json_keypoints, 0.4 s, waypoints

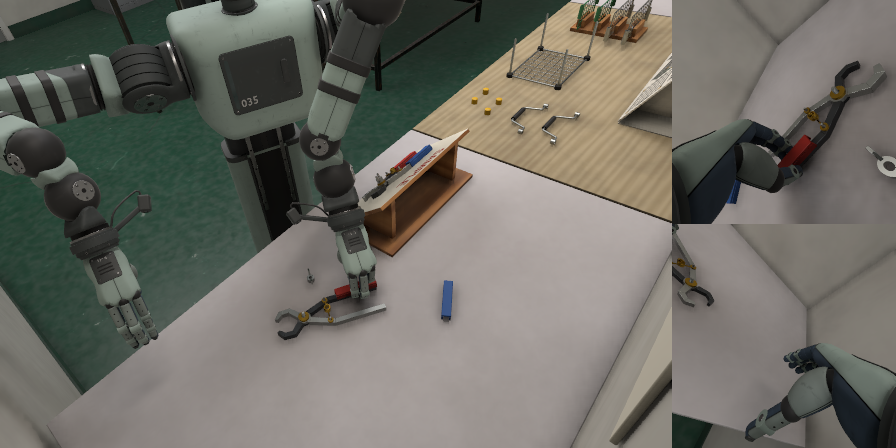R 438 -328 111, 0 -1 -100, 99 11 0, 81, tips 13 -10 103, 18 89 104, 3 89 105, -11 90 102. L 481 11 17, 5 0 -100, -99 9 -5, 11, tips 12 -26 104, 19 -49 105, 6 -49 104, -9 -36 47. Base. Camera 966 -157 675, -69 21 -69, 39 92 -11
{"right": {"points": [438.0, -326.2, 230.6, 387.7, -333.0, 110.7, 487.8, -322.2, 110.4], "thumb": [12.6, -10.3, 103.3], "index": [17.7, 89.0, 104.3], "middle": [3.3, 89.5, 105.3], "ring": [-10.5, 89.9, 102.2]}, "left": {"points": [474.4, 11.5, 137.3, 465.3, 12.4, 16.7, 495.7, 9.8, 18.2], "thumb": [12.4, -26.3, 104.0], "index": [19.3, -49.4, 104.9], "middle": [5.8, -49.4, 103.9], "ring": [-9.1, -36.5, 46.6]}, "base": [0.0, 0.0, 0.000]}

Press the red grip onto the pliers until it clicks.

{"right": {"points": [437.6, -326.0, 231.2, 387.4, -332.7, 111.4, 487.4, -322.0, 111.1]}, "left": {"points": [474.0, 11.5, 141.8, 469.7, 11.9, 21.5, 489.6, 10.1, 22.4], "thumb": [14.5, -47.6, 96.0], "index": [17.8, -40.8, 101.0], "middle": [4.9, -40.5, 100.3], "ring": [-9.2, -36.6, 46.6]}, "base": [0.1, 0.0, 0.000]}
